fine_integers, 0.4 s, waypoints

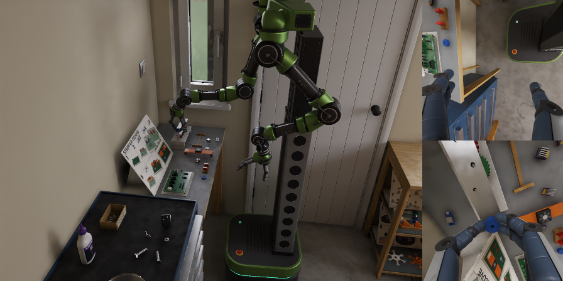R 565 -215 933, -4 1 -100, -94 34 4, 18, tips 0 -21 145, 12 13 146, -12 17 146. L 114 201 927, 38 -11 -92, -92 9 -39, 126, tips 0 75 145, 12 -74 147, -12 -74 147. Base. Camera 201 1791 2083, 7 -85 -52, -100 -8 0
56488,-21549,93318,17927,-25487,-530,1825,0,-2057,14495,1152,1275,14650,-1151,1680,14599,11391,20132,92659,-19260,21433,-4999,12610,0,7518,14543,1152,-7409,14653,-1152,-7409,14653,0,0,0

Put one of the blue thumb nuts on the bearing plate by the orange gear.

56315,-21813,93122,17927,-25487,-533,274,0,-1208,14259,1151,755,14488,-1151,679,14279,11418,20122,92653,-19258,21431,-4998,12610,0,7520,14542,1152,-7410,14652,-1151,-7410,14652,5,-9,0
